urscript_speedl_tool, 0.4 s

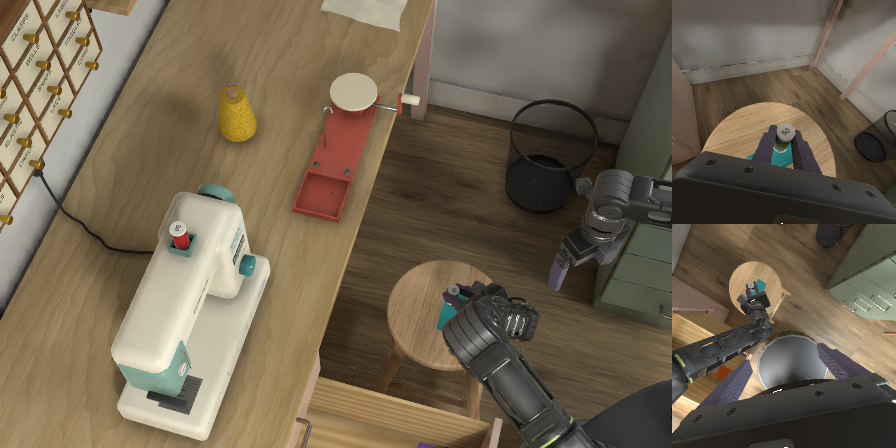R 432 1518 798, 0 100 0, 88 0 48, 110. L 238 1915 946, -44 67 60, 81 0 59, 26. Camera 2458, -2 86 51, 100 2 0

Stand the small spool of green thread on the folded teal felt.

speedl(in_tool([0.000, 0.000, 0.000, 0.00, 0.00, 0.00]), a=5) # right
rq_move(0) # right
speedl(in_tool([-0.041, 0.000, 0.038, 0.00, 0.00, 0.00]), a=5) # left
rq_move(208) # left
